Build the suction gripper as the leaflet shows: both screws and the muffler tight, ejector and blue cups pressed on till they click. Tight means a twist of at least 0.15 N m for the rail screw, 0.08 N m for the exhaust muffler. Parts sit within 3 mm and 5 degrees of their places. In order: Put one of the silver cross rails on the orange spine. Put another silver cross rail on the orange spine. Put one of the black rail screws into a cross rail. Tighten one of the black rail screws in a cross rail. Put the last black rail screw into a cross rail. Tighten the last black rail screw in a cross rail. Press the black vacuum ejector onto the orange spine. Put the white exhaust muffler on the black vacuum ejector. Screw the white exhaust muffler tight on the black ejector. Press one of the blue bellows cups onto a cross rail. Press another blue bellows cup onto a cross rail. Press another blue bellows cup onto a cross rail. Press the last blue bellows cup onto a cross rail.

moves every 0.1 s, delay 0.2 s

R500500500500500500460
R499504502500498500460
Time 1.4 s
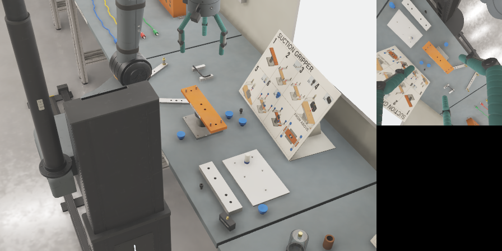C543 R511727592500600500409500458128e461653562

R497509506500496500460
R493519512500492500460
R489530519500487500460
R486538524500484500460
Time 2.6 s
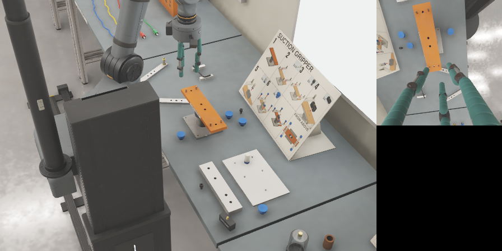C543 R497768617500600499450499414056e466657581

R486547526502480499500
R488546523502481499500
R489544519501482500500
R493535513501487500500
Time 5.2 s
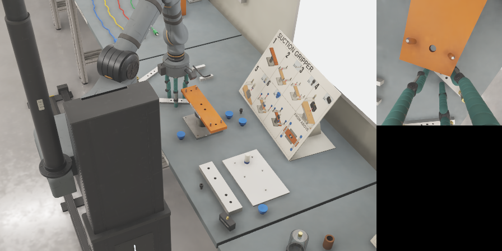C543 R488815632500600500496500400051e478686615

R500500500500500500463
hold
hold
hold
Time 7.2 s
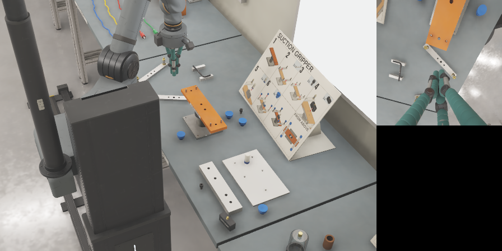C543 R486787637500600500495500400003e467668603

R499532501500500500540
R500521500501500500532
R500509499
R500502499
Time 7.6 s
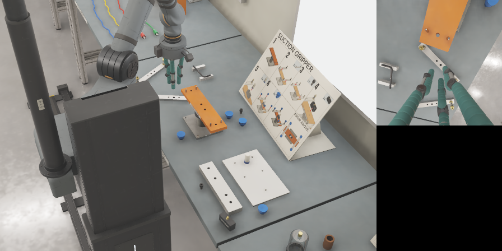C543 R485800638500600499494499400033e470676610

hold
hold
R500505500
R500511500
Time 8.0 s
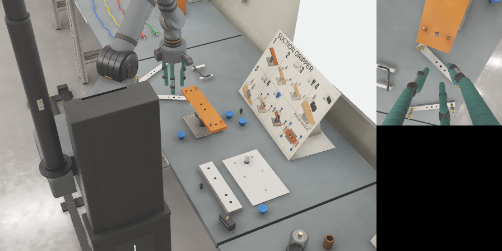C543 R485803637500600500494500400056e471678611

R500514500
R500516500
R500516500500499500500
R500516500
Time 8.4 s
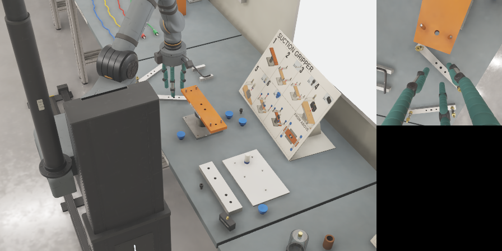C543 R485807637500600500494500400056e472680613

R500514500
R500512500
R500507500
hold
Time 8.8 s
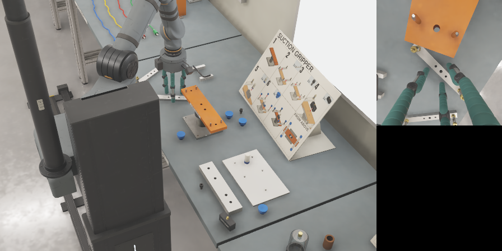C543 R485814637500600500495500400056e474686616

hold
hold
R500500500500500500460
R500500500500500500460
R500500500500500500460
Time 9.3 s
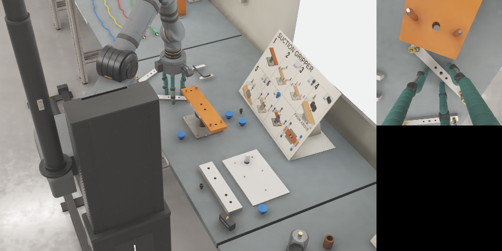C543 R485815637500600500495500400056e474687617

R500500500500500500460
R500500500500500500460
R500500500500500500463
hold
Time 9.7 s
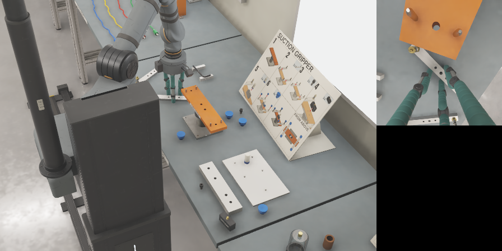C543 R485815637500600500495500400037e474687617

hold
hold
hold
R500492500
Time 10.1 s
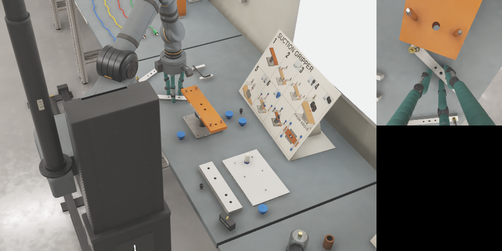C543 R485815637500600500495500400036e474687617

R500483500
R500469500
R500457499
R500449500
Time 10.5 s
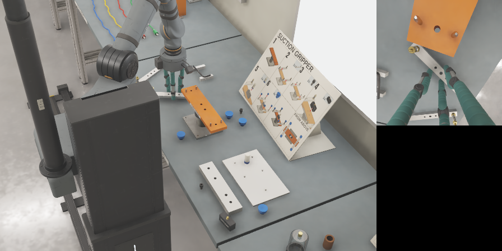C543 R485810637500600500495500400036e474684615

R500449500499501500500
R500453500499504500500
R500458500500509500500
R500464500500518501500
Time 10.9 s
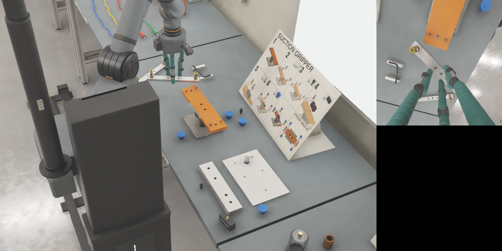C543 R485789637501600500493500400036e468671605

R500468500500526501500
R500470501499529500500
R500469501499530500500
R500469500500530500500
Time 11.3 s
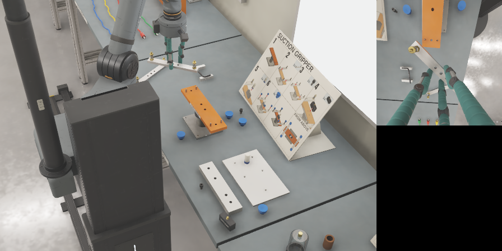C543 R485773637500600500463500407036e464663596

R501469499500530500500
R502469498500529500500
R505471496500529500500
R510477490500530501500
